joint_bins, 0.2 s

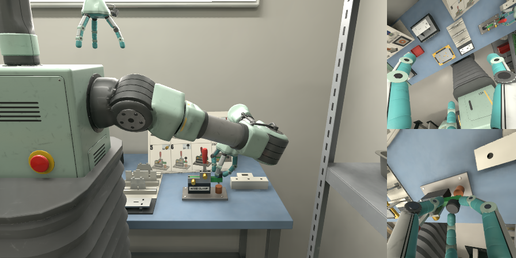R joints 30 65 -27 90 122 -111 -172, 429 -446 101, 0 31 -95, -76 -62 -20, 35, tips 0 -26 147, 22 13 147, -22 13 146. L joints 141 1 -108 57 -88 133 -85, 453 -11 584, 0 0 -100, 0 -100 0, 142, tips 0 82 147, 71 -41 147, -71 -41 147. Torso joints 475. Base. Camera -512 -348 554, 96 0 -28, 0 -100 0

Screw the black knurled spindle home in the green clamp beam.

116 114 159 130 128 98 136 63 128 128 128 128 128 128 128 128 128 128 128 128 128 128 128 127 255 128 128 128 128 128 128 128 128 128 128 128 128 128
